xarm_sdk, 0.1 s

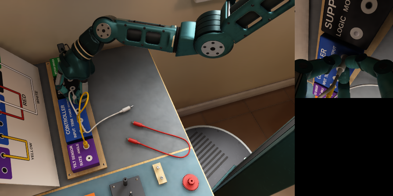R 420 386 60, -15 32 -93, -59 -79 -18, 8, tips 0 -14 152, 10 6 150, -11 6 152. Base. Camera -5 544 757, 35 -39 -85, -68 -73 6
arm.set_servo_cartesian([419.9, 385.9, 59.9, -169.0, 17.9, -33.3])
arm.set_gripper_position(47)
arm.move_thumb(0.0, -13.7, 152.4)
arm.move_index(9.6, 5.6, 150.0)
arm.move_middle(-10.6, 6.1, 151.8)
base.move(0.0, 0.0, 0.0)

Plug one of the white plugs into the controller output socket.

arm.set_servo_cartesian([419.6, 386.0, 59.6, -169.0, 17.9, -33.3])
arm.set_gripper_position(0)
arm.move_thumb(0.0, -10.2, 151.0)
arm.move_index(10.2, 6.3, 150.6)
arm.move_middle(-7.5, 4.1, 150.6)
